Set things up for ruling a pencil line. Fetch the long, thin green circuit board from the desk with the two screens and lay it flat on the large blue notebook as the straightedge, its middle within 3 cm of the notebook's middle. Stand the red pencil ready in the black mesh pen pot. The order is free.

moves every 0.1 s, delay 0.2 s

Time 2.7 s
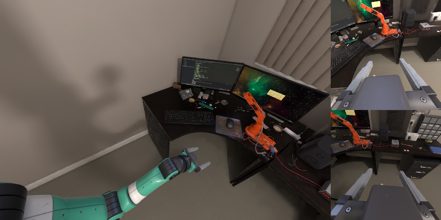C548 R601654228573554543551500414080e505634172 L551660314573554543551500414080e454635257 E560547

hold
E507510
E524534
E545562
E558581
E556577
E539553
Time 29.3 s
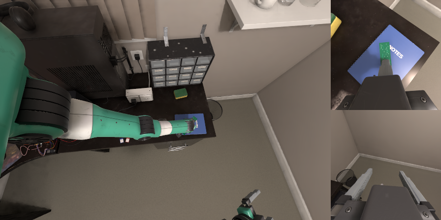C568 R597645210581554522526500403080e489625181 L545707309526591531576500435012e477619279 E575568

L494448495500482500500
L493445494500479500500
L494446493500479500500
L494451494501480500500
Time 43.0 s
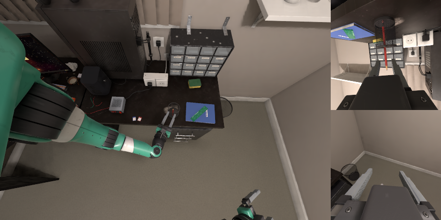C569 R599646211581554524528500404080e492627180 L509678314535524590407500536032e438631269 E575568

L486479467
L490485477
L494491486
hold
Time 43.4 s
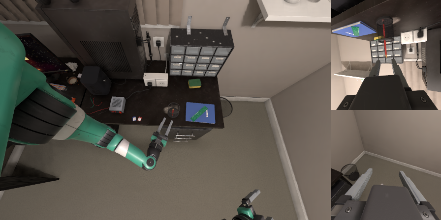C569 R599646211581554524528500404080e492627180 L504669300536524590407500537032e435631272 E575568

hold
hold
hold
hold
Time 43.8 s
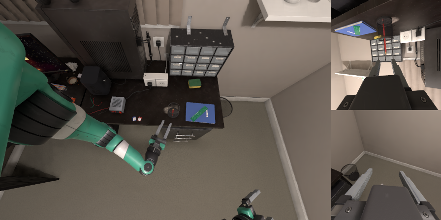C569 R599646211581554524528500404080e492627180 L503667298535523591407500536032e435631272 E575568

hold
hold
hold
hold
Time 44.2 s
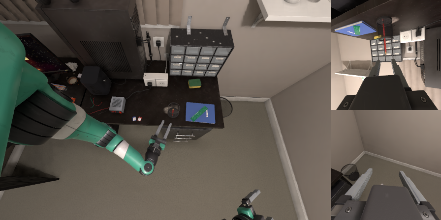C569 R599646211581554524528500404080e492627180 L503667298535523591407500536032e435631272 E575568

hold
hold
hold
hold
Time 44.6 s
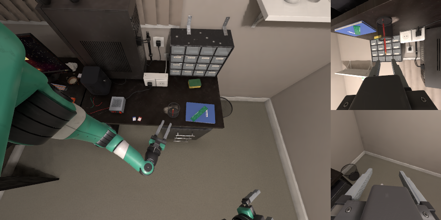C569 R599646211581554524528500404080e492627180 L503667298535523591407500536032e435631272 E575568

done
